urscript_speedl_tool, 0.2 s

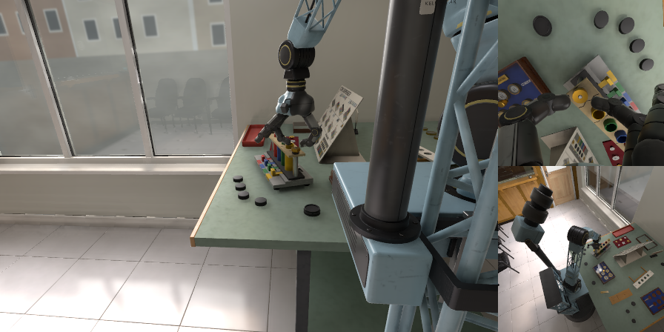R 139 289 881, 0 100 0, -85 0 53, 33, tips 0 -29 158, 30 124 157, 0 27 160, -30 125 157. Base. Camera 441, -2 38 93, 100 5 0

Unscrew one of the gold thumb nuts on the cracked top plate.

speedl(in_tool([-0.005, 0.001, 0.045, 0.00, 0.00, 0.00]), a=5)
rq_move(204)
set_thumb([0.000, 0.014, 0.000])
set_index([0.000, 0.009, -0.004])
set_middle([0.000, -0.014, -0.001])
set_ring([0.000, 0.000, 0.005])
set_base([0.000, 0.000, 0.00])
